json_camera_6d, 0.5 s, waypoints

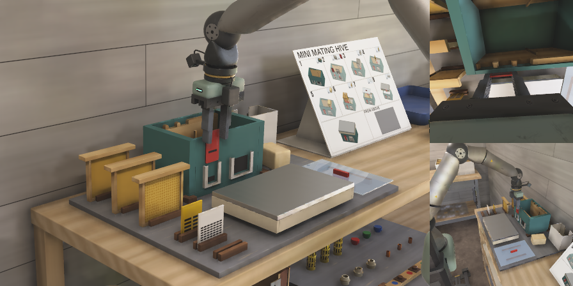R 1 -17 1407, -7 94 33, 70 -19 69, 39. Base. Camera 554, 3 -95 -30
{"arm": {"position": [0.001, -0.017, 1.407], "rotation": [-0.712, -0.277, 0.645, 0.699, -0.195, 0.688], "gripper": 0.039}, "base": [0.000, 0.000, 0.000]}

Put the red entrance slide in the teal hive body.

{"arm": {"position": [0.000, 0.017, 1.418], "rotation": [-0.712, -0.279, 0.645, 0.699, -0.194, 0.688], "gripper": 0.034}, "base": [0.000, 0.000, 0.000]}
